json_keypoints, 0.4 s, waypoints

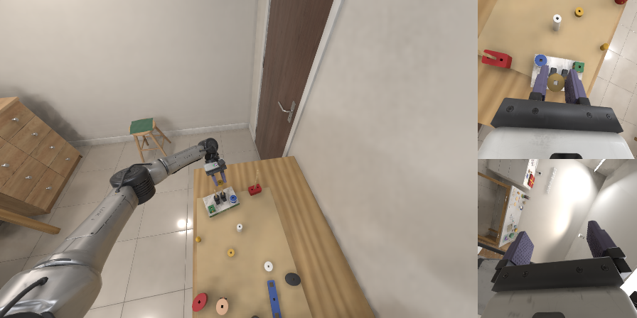R -157 -241 988, -85 49 -20, -41 -35 84, 94. L 546 281 177, -45 -55 -71, -78 63 0, 31. Base. Head 25 51. Camera 229 32 833, 57 27 -78, 43 -90 0
{"right": {"points": [-55.3, -299.9, 1012.4, -133.9, -220.7, 940.2, -180.2, -261.1, 1036.2]}, "left": {"points": [599.2, 347.0, 261.3, 526.0, 296.9, 176.6, 565.3, 264.9, 176.7]}, "base": [0.0, 0.0, 0.000], "head": [0.441, 0.891]}

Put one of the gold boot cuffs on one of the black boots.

{"right": {"points": [-55.3, -300.2, 1012.5, -133.8, -221.0, 940.3, -180.1, -261.4, 1036.3]}, "left": {"points": [588.3, 337.8, 259.0, 517.5, 285.4, 174.4, 553.5, 256.8, 174.5]}, "base": [-0.1, -0.1, 0.000]}
